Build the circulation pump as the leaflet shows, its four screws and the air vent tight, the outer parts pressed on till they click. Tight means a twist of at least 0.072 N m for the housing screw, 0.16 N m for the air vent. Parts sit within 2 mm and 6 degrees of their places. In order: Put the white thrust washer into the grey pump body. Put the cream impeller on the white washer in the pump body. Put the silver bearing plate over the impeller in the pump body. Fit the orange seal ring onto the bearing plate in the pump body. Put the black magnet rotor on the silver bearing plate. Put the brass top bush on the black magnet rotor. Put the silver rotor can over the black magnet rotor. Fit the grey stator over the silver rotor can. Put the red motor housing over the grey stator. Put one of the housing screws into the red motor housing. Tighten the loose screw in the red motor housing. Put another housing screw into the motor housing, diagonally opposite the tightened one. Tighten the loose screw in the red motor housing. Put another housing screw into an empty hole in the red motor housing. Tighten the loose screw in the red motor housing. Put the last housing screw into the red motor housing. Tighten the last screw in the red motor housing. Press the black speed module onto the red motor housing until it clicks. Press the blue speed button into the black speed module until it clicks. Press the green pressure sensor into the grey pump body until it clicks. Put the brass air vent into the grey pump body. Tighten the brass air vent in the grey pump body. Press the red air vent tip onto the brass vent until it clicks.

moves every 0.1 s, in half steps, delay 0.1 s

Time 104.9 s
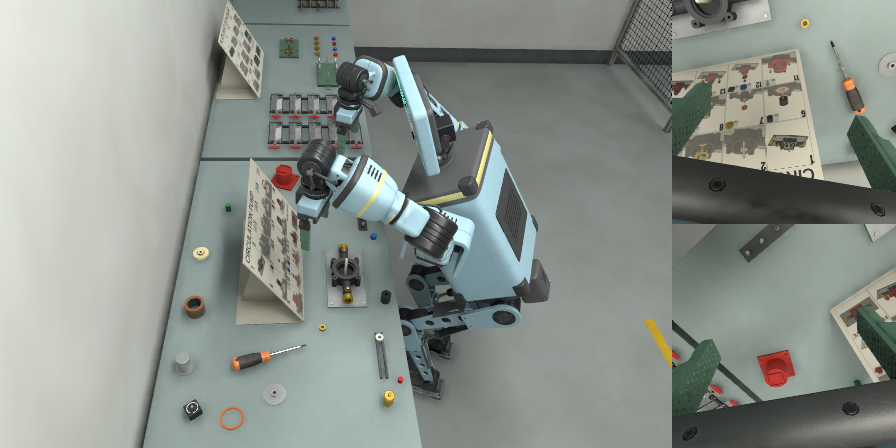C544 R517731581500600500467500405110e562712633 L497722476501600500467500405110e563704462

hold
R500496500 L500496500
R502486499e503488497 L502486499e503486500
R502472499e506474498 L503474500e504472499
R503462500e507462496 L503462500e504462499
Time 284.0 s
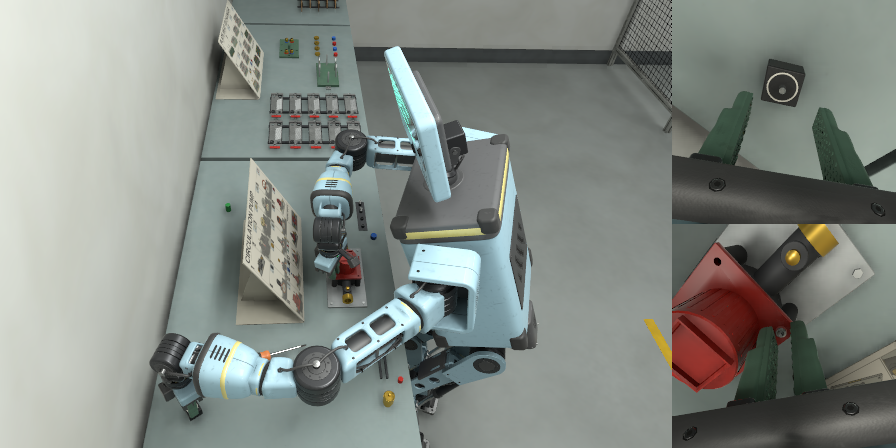C544 R511792500511598513468516407012e520729569 L426793400500600500562500421050e502735387

R500500500487390485500
R500500500487390485500
R500500500488390486500
R501500502488390486500
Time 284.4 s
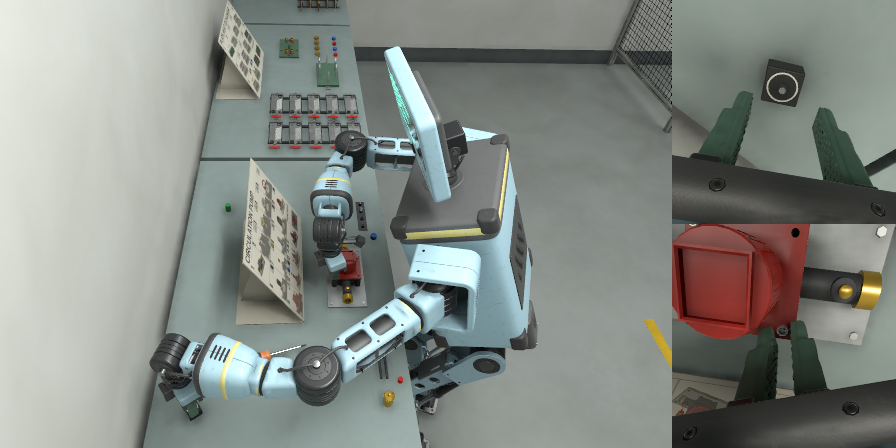C544 R511792500512598513550505414012e520730569 L426793400500600500562500421050e502735387

R504500502488398486500
R503500503492436491500
R501500502497478497500
hold
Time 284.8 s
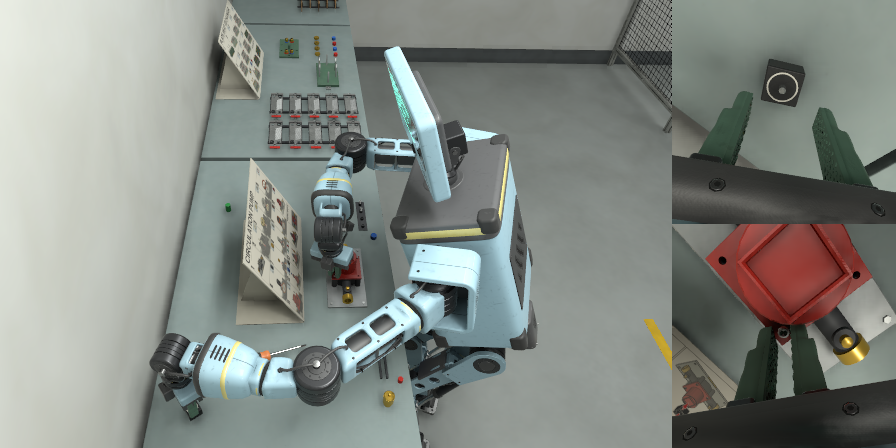C544 R512792500511599513594494466012e520731570 L426793400500600500562500421050e502735387

hold
R500506500495500504500
R500512500491500508487
hold
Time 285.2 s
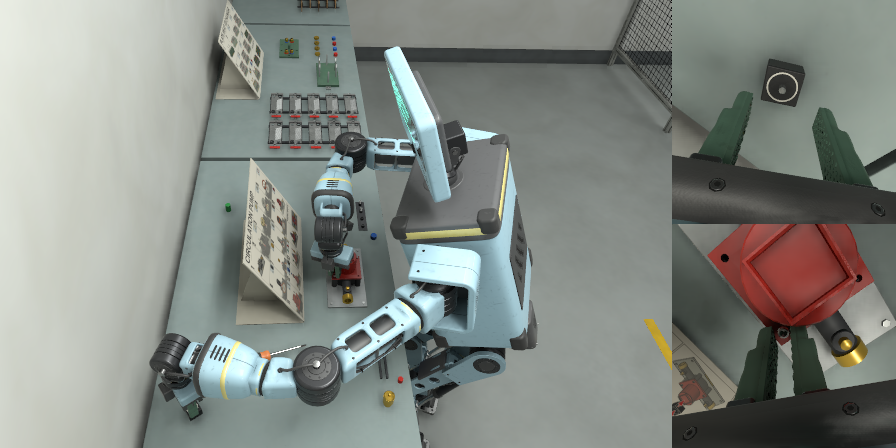C544 R512792500510599512594494467012e520732570 L426793399500600500562500421050e502735387

hold
hold
R500502500500508500500
R500502500504548505500
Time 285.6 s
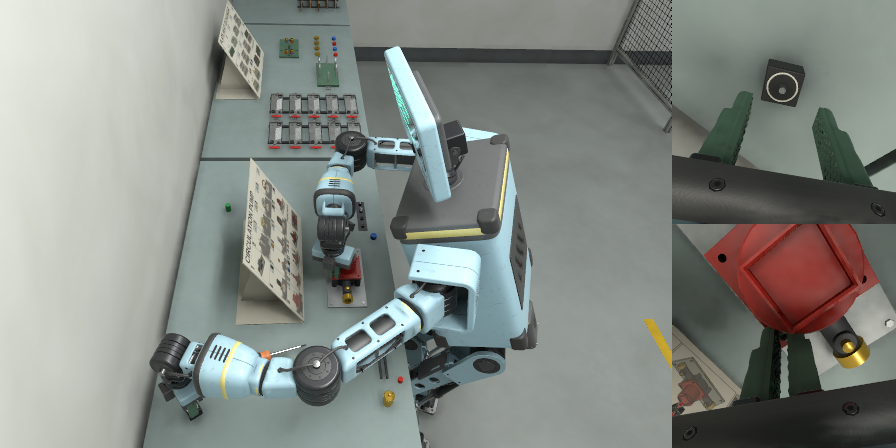C544 R512793500508599509594496467007e520732572 L426793400500600500562500421050e502735387

R500502500508590509500
R500500500509608511500
R500500500509610511500e500492500
R500500500509610511500
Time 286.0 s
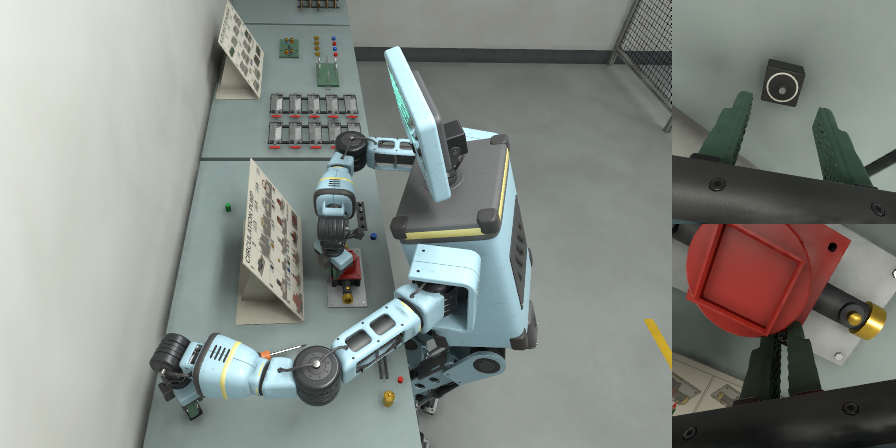C544 R512793501508599509562502421007e520732572 L426793400500600500562500421050e502735387

R500500500509610511500
R500500500509612511500
R500500500509612511500
R500500500509610511500
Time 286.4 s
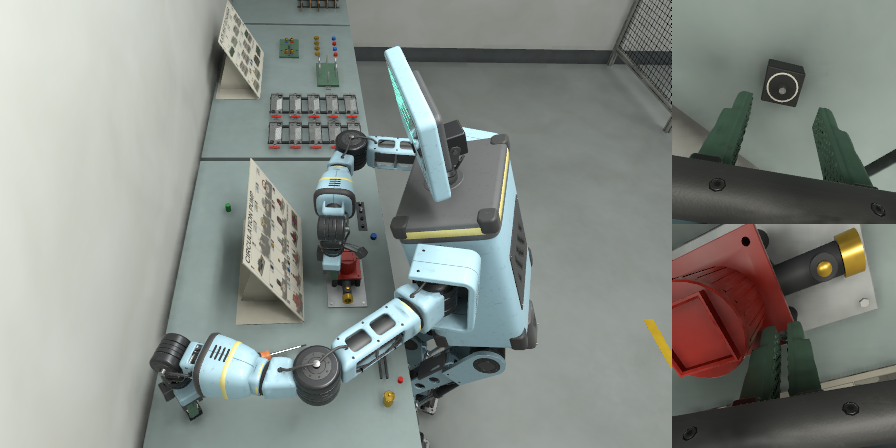C544 R512793501508599509482510402007e520731572 L426793400500600500562500421050e502735387

R500500500509612511500
R499500498509612511500
R500500497509610511500e499492498
R500500497509612511500
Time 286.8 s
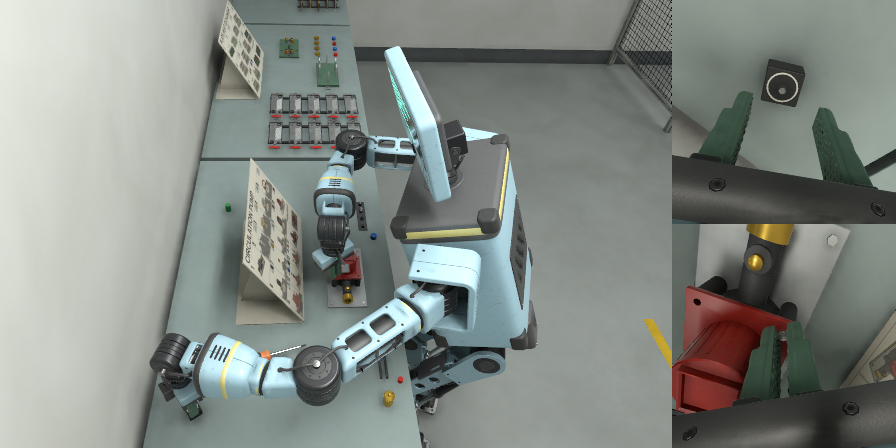C544 R512793501508599509414511450007e520731572 L426793400500600500562500421050e502735387

R499500498509612511500
R499500498509610511500
R499502498508610512500
R499502498508612512500
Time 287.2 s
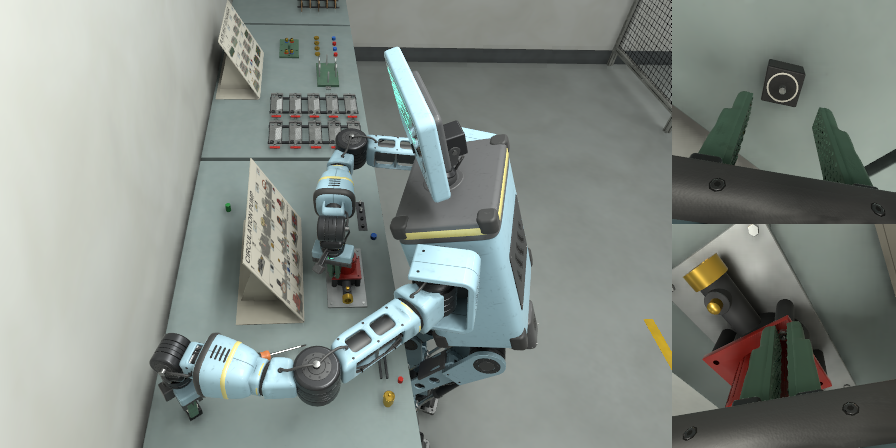C544 R512793501508599510405505532007e520730572 L426792400500600500562500421050e502736387

R499502498509612511500
R499502498509612511500
R499502498509604511500e500490497
R499502498505564506500
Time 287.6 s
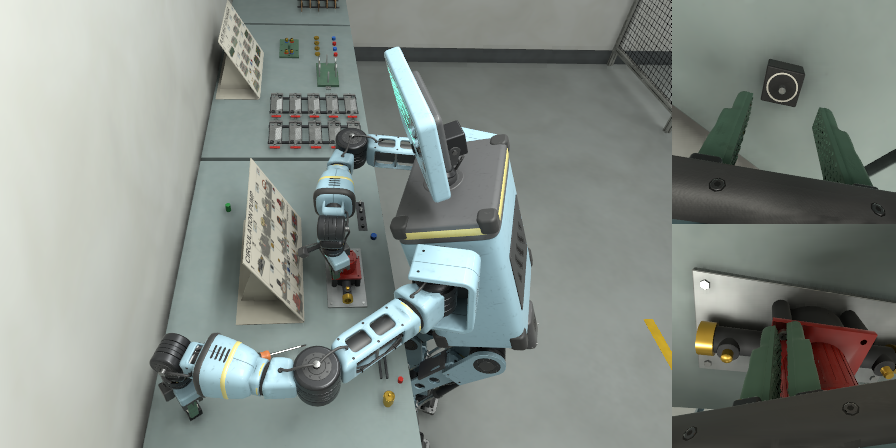C544 R512793501508599509462495592007e520729572 L426793400500600500562500421050e502736387

R499502498503522503510
R497496500506504498505
R499492498509492492500
R497492497501452489500
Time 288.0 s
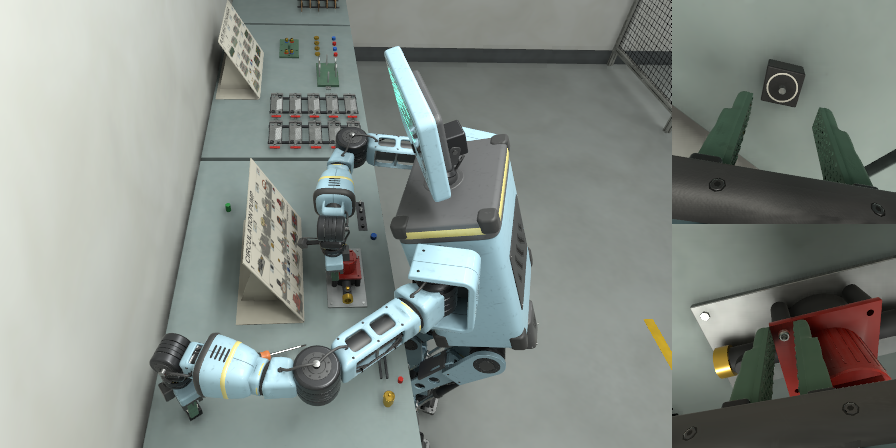C544 R512793501509599510490491599012e520728571 L426793400500600500562500421050e502735387

R497498497491410487500
R499500498488392486500
R500500500488390486500
R500500500487390485500
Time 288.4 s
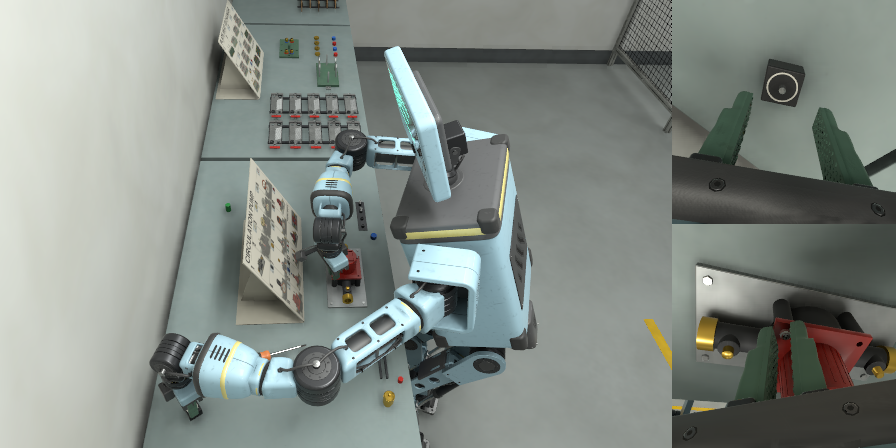C544 R511792500511598513438497578012e520729569 L426793400500600500562500421050e502735387

R500500500487390485500
R500500500487390485500
R500502500487388485500
R500500500487388485500
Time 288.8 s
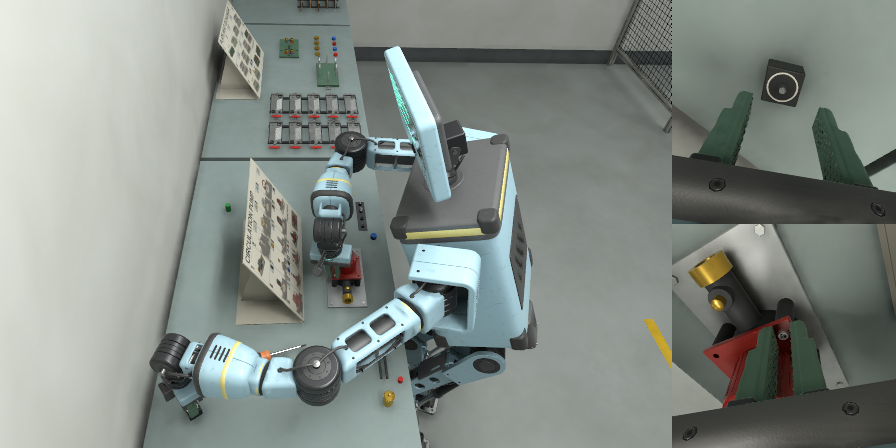C544 R512792500511598513401511506012e520731569 L426793400500600500562500421050e502735387

R500500500487390485500
R500500500487390485500
R500500500487390485500
R500500500487390485500
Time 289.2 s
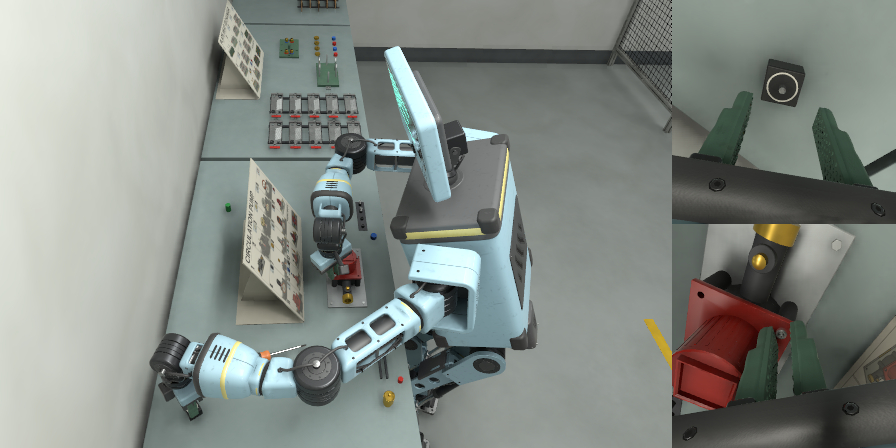C544 R511792500511598513432517429012e520732569 L426793400500600500562500421050e502735387

R500500500487390485500
R500500500487390485500
R500500500488390486500
R500500500488390486500
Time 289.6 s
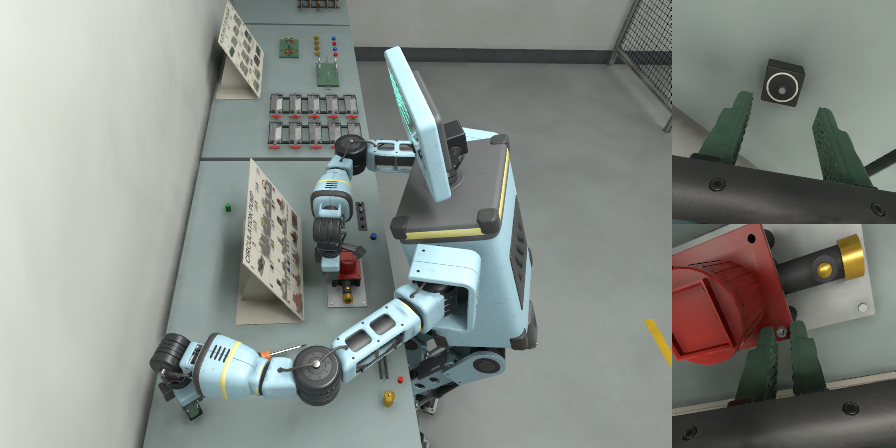C544 R512792500512598513510512401012e520733569 L426793400500600500562500421050e502735387

R500500500487390485500
R501500502487388485500
R503500503488396486500
R503500503492436491500
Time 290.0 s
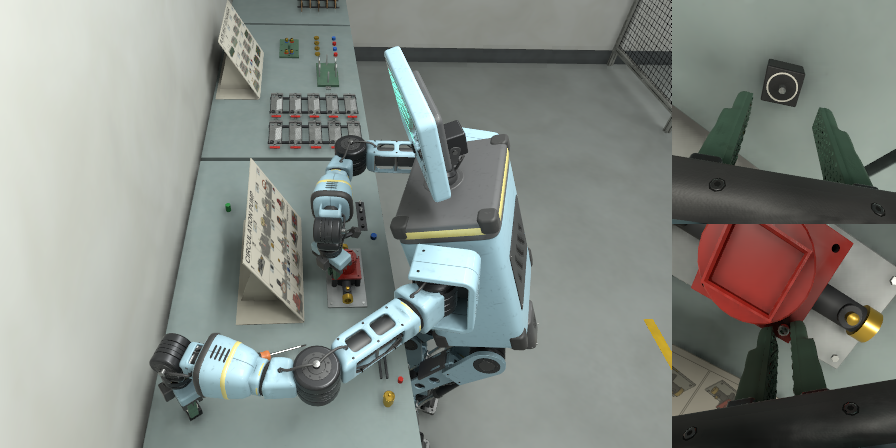C544 R512792500511599513581499442012e520734569 L426793400500600500562500421050e502735387

R501500502497478497500
hold
hold
R500506500495502504500
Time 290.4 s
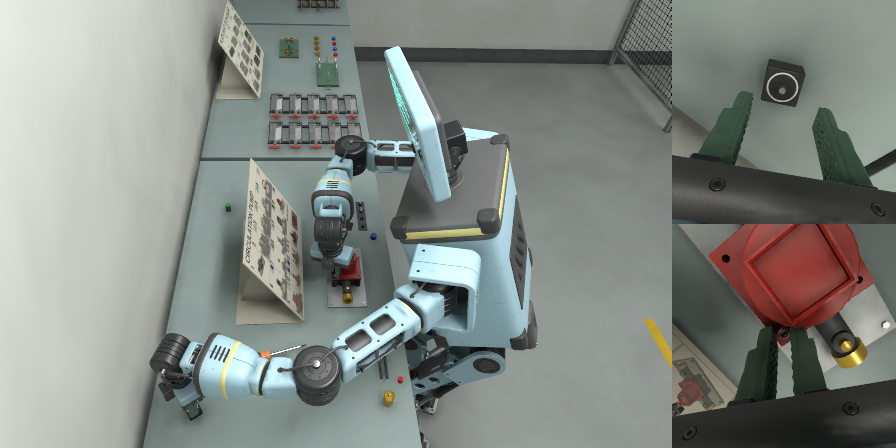C544 R512792501511599513594494468012e520734570 L426793400500600500562500421050e502735387

R500510500491500508488e503500521
R498508501492500507500
hold
hold
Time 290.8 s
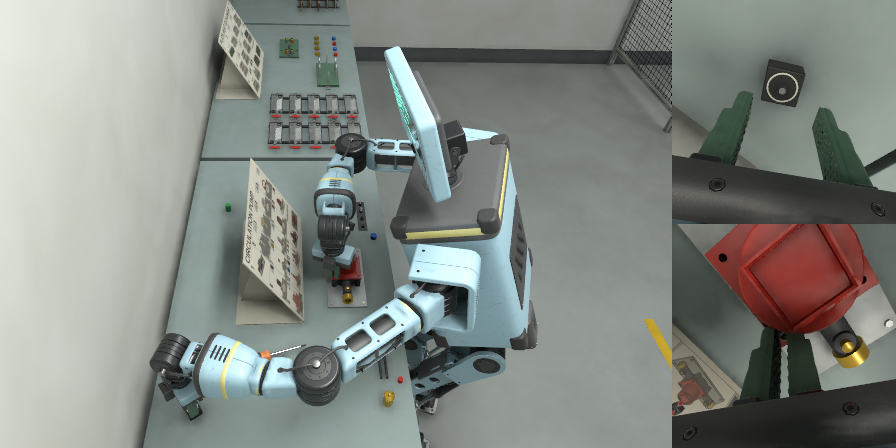C544 R512793500507599508595496468007e520734572 L426793400500600500562500421050e502735387

R500504500500508500500
R500504500504548505500
R500504500507590508500
R500504500508608509500
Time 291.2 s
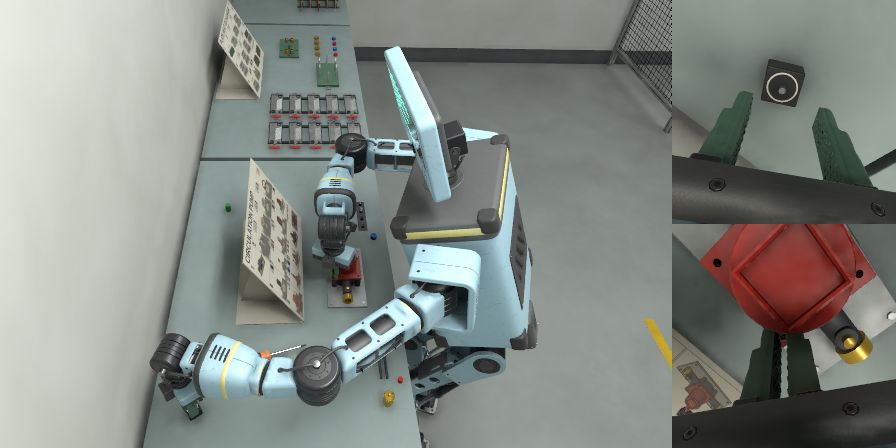C544 R512793500507599508588498453007e520734573 L426793400500600500562500421050e502735387

R500504500508612509500
R500502500508612509500
R500502500509614511500
R500502500511614509500
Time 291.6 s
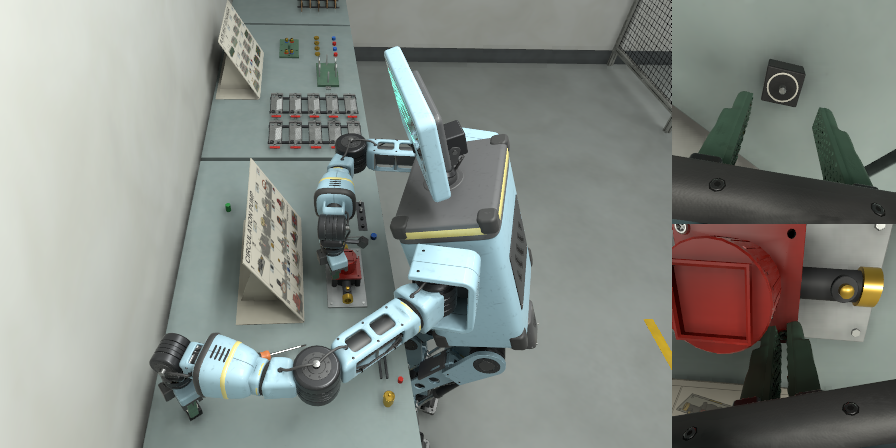C544 R512793501507599508525506403007e520735573 L426793400500600500562500421050e502735387

R500502500509612508500
R502504499508612509500
R502504499509612511500
R500504497509612511500
